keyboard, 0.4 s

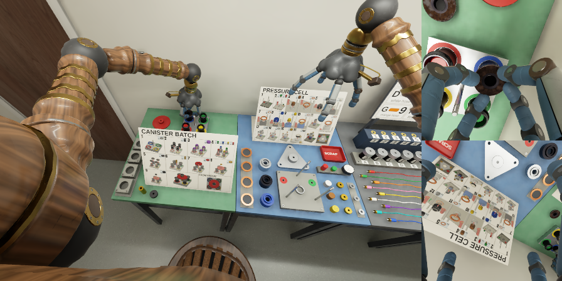R 424 485 539, 0 100 0, -95 0 31, 195, tips 0 -110 179, 109 0 179, 0 109 179, -109 0 179. L -130 781 744, -16 98 9, -81 -18 56, 36, tips 0 25 176, 26 -12 173, -12 -31 177, -24 14 175. Base. Camera 1720, 0 82 57, 100 0 0

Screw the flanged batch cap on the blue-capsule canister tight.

R> r1 s1 L> r1 s1 z31 thumb 0 27 8 index 34 3 12 middle 3 -37 14 ring -37 -4 13
